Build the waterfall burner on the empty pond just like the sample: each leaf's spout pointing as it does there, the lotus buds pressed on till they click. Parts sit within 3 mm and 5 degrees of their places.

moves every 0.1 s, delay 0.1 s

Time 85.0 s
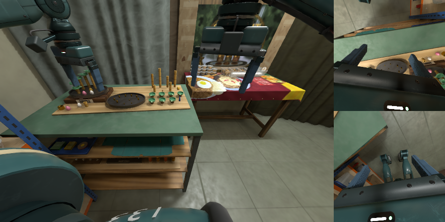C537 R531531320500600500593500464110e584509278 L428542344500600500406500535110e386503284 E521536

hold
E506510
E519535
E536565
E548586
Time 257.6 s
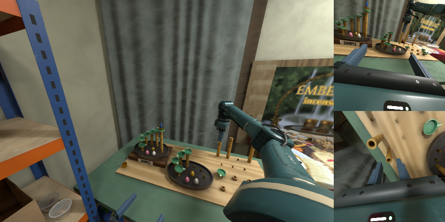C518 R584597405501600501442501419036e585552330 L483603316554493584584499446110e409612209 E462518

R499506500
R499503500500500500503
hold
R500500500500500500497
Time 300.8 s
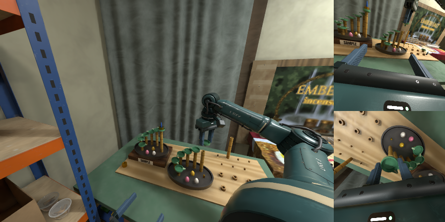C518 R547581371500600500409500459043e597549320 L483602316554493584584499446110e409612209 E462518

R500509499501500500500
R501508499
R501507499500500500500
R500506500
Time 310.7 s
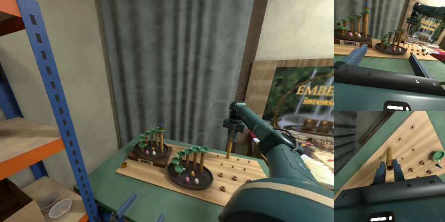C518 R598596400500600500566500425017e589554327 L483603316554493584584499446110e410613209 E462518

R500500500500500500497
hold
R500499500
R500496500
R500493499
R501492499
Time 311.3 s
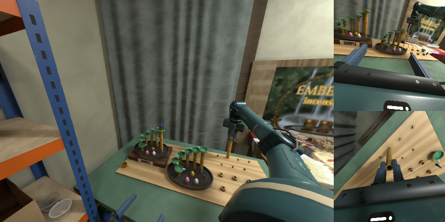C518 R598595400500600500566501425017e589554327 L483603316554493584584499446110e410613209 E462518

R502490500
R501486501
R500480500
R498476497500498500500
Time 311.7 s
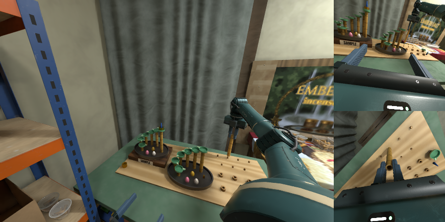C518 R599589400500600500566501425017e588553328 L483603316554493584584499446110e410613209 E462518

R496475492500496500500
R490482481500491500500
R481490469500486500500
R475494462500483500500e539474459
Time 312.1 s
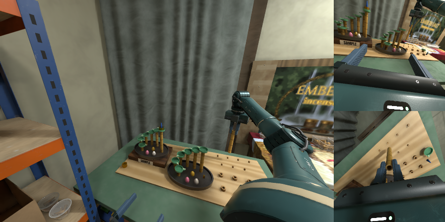C518 R595581394500600501573501432017e592550325 L483603316554493584584499446110e410612209 E462518

R471495460500482500500e531469461
R472497460499482501500
R474498460499482501500
R474499460499481501500
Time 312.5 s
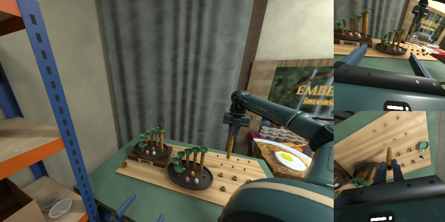C518 R584578377501600501589500454017e606539308 L483603316554493584584499446110e409612209 E462518

R473499462499481501500
R469499466499482501500
R463498471499482501500
R457500482499483501500
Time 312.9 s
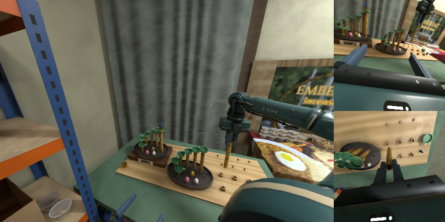C518 R571578361500600501598500480017e610532298 L483603316554493584584499446110e409612209 E462518

R452502493499485501500
R453505502500488500500
R458506507500491500500
R473509506500494501500
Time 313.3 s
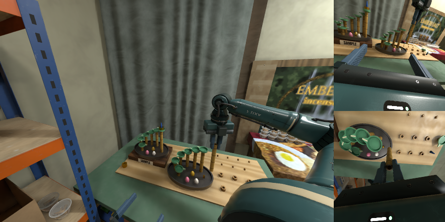C518 R552579359500600500600500501017e606538307 L483603316554493584584499446110e410612209 E462518

R488513503
R498511500
R500508500
R500506500
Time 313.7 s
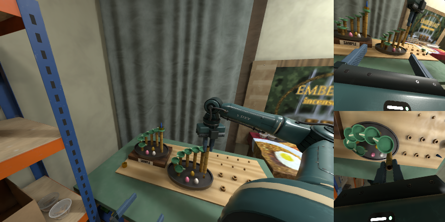C518 R547583360500600500600500504017e603542313 L483603316554493584584499446110e409612209 E462518

R500506500
R500507500
R500506500
R500504500
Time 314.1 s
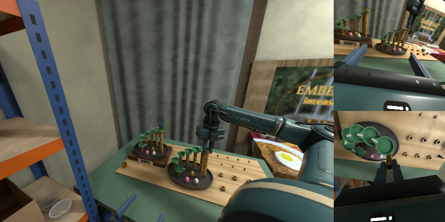C518 R546586360500600500600500504017e603541312 L483603316554493584584499446110e409612209 E462518

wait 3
R500500500
R500501499
R500503499
R500503500
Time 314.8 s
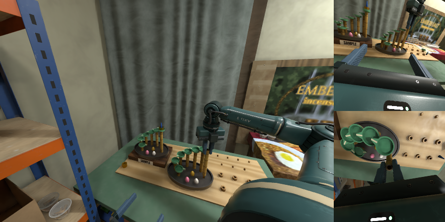C518 R547587360500600500600500504017e604541312 L483603316554493584584499446110e409612209 E462518

R500503500
R500503500
R500503500
R500502500
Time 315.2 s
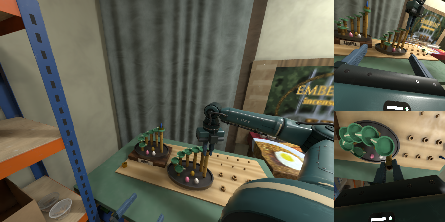C518 R547589360499600500600501504017e604541312 L483603316554493584584499446110e409612209 E462518

R500501500
hold
hold
R500502500500500500497
R500505500
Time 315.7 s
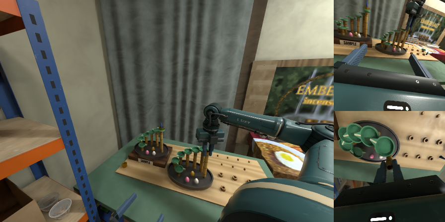C518 R547589360500600500600500504017e604541311 L483603316554493584584499446110e409612209 E462518

R499506500
R499505500
R500504500
R500503500
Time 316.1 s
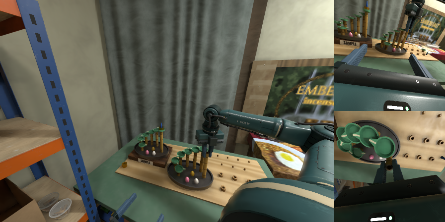C518 R546591360500600500600500504017e604541312 L483603316554493584584499446110e409612209 E462518

R500502500
R500502501
hold
R500501500
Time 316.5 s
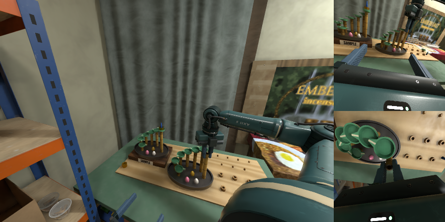C518 R546592360500600500600500504017e604541312 L483603316554493584584499446110e409612209 E462518

hold
hold
R500501500500500500511
hold
hold
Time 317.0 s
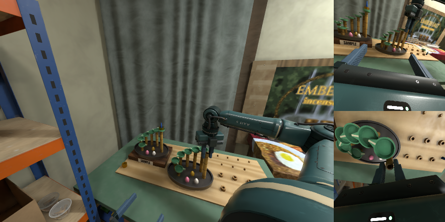C518 R546593360500600501600500504027e604541311 L483603316554493584584499446110e409612209 E462518

hold
R500494500
R499484499
R500477498
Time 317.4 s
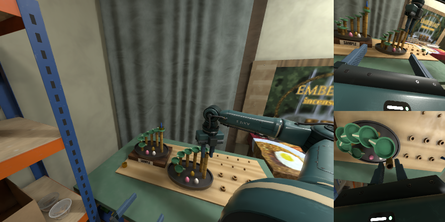C518 R546591360500600500600500504028e604541311 L483603316554493584584499446110e409612209 E462518

R505475498500501500504
R517482497499503500500e506494490
R532495496499505500500e514484475
R543505494500506500504e517476465
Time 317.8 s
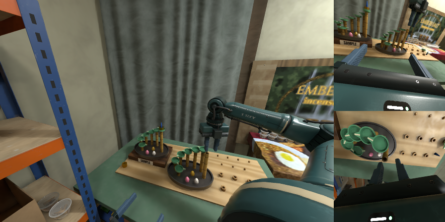C518 R551582359500600500600500501032e605539310 L483602316554493584584499446110e409612209 E462518

R548509494500507500500e515476462
R549510494500507500504e511481464
R550511495500507500500e509486468
R550510495500507500504
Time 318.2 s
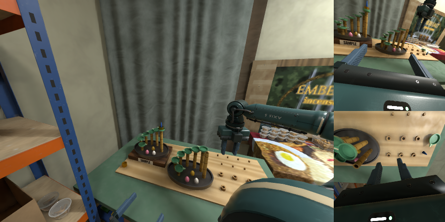C518 R572585356499600500600501491040e611529294 L483602316554493584584499446110e409612209 E462518

R549510495500507499500
R548510495500507499504
R549510495500507500500
R549510495500507500504
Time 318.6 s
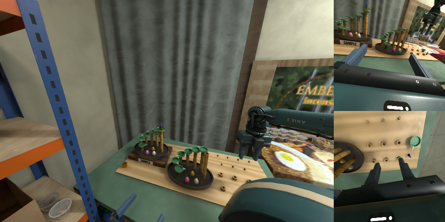C518 R594591354499600500598501480048e614526283 L483603316554493584584499446110e409612209 E462518

R547511494500507499500
R542514494500506499500
R535517495500505500500
R524520497500504500500
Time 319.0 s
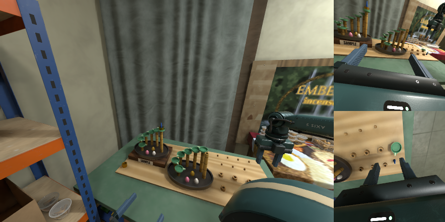C518 R613596352499600500596501471052e614526279 L483603316554493584584499446110e409612209 E462518

R512522498e502508501
R505522499500500499505
R503521500
R502521500501500500497
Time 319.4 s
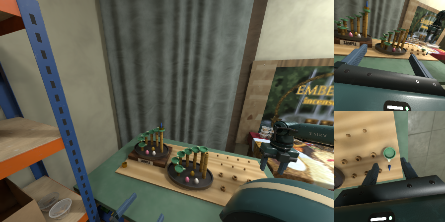C518 R619606351500600500595500469057e615529279 L483603316554493584584499446110e409612209 E462518

R501522501
R500519501
R500515500
R500511499
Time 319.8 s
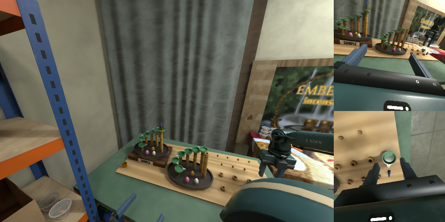C518 R619615351499600501595501469054e615531281 L483603316554493584584499446110e409612209 E462518

R499508500
R499507501
R500508501
R500506500
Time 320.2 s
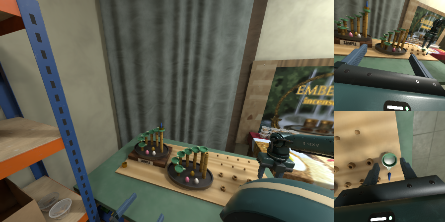C518 R619618351499600501595501469054e615532283 L483603316554493584584499446110e409612209 E462518

R500503500
hold
hold
R500502501
R500505501
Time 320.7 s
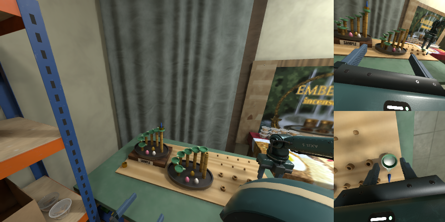C518 R619620351499600501595501469054e615532283 L483603316554493584584499446110e409612209 E462518

R499507500
R499506499
R500506499
R500506500
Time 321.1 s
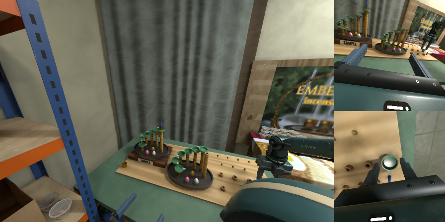C518 R619622351499600501595501469054e615533284 L483603316554493584584499446110e409612209 E462518

hold
hold
R501500500500501500497
hold
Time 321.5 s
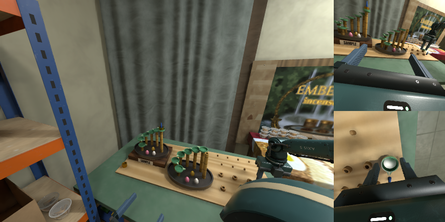C518 R619624351499600501595501469054e615533285 L483603316554493584584499446110e409612209 E462518

R500500500499500500497
hold
R500500499500500500497
hold
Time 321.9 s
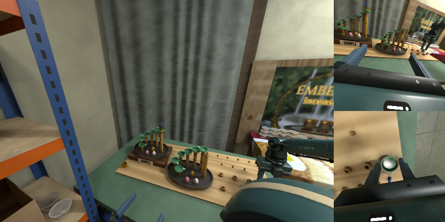C518 R619624351499600500595501468048e615533285 L483603316554493584584499446110e409612209 E462518

R500500500500500500497
hold
R500500500500500500497
hold
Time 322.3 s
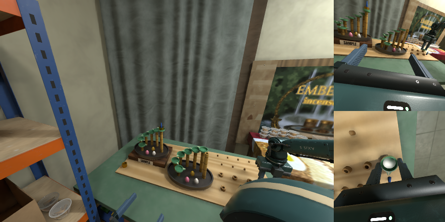C518 R619624351499600500595501468042e615533285 L483603316554493584584499446110e409612209 E462518

hold
R500497500
R500494500
R500492500
R500490500e501500494
R499485500500501500500
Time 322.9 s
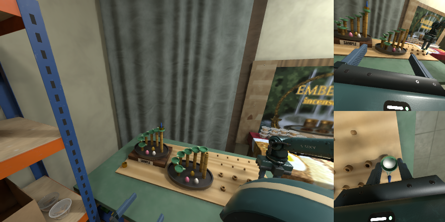C518 R619622351499600500595501468042e615533284 L483603316554493584584499446110e409612209 E462518

R498479501500503500500
R494477502500509500500
R488477503500514500500
R485479503500517500500
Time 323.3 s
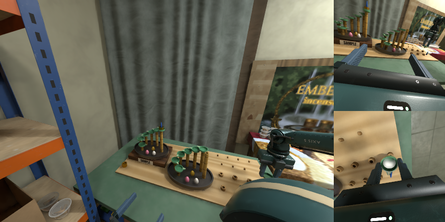C518 R617613351500600500592501462042e615530282 L483602316554493584584499446110e409612209 E462518

R485480501500518500500
R486481501500518500500
R485482500500518500500
R485482501500518500500e499496499
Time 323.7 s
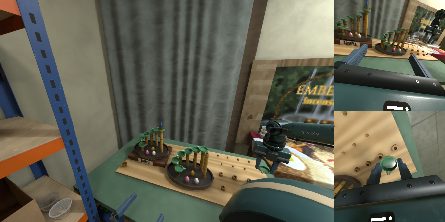C518 R611604352500600501579500439042e614526281 L483602316554493584584499446110e409612209 E462518

R486481502500518500500
R486481502500518501500
R486482501500519501500
R486483501500518500500
